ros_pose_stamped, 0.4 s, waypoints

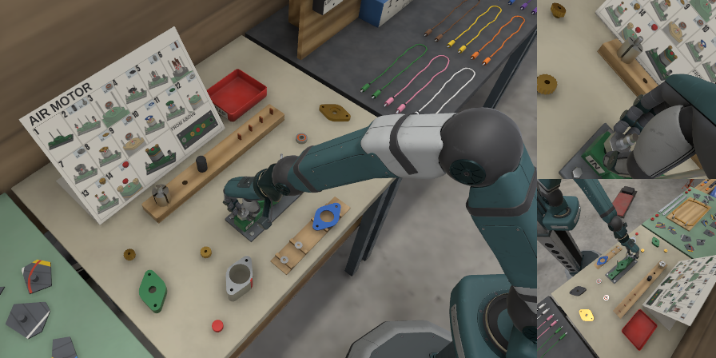R 556 -305 64, 1 2 -100, 82 -57 0, 21, tips 15 26 124, 21 62 125, 4 62 125. Base. Camera 514 238 964, -2 -58 -82, -100 3 0
pose: {position: {x: 0.5559, y: -0.3048, z: 0.0645}, orientation: {x: -0.885, y: -0.466, z: -0.006, w: 0.006}}
gripper: {position: 0.0210}
thumb: {thumb_x: 0.0149, thumb_y: 0.0263, thumb_z: 0.1239}
index: {index_x: 0.0214, index_y: 0.0622, index_z: 0.1249}
middle: {middle_x: 0.0043, middle_y: 0.0624, middle_z: 0.1248}
base: {forward: 0.0000, left: 0.0000, turn_left: 0.000}

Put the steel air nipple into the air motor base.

pose: {position: {x: 0.5562, y: -0.3047, z: 0.0624}, orientation: {x: -0.885, y: -0.466, z: -0.006, w: 0.006}}
gripper: {position: 0.0064}
thumb: {thumb_x: 0.0163, thumb_y: 0.0437, thumb_z: 0.1192}
index: {index_x: 0.0206, index_y: 0.0513, index_z: 0.1211}
middle: {middle_x: 0.0046, middle_y: 0.0571, middle_z: 0.1227}
base: {forward: 0.0001, left: 0.0000, turn_left: 0.000}
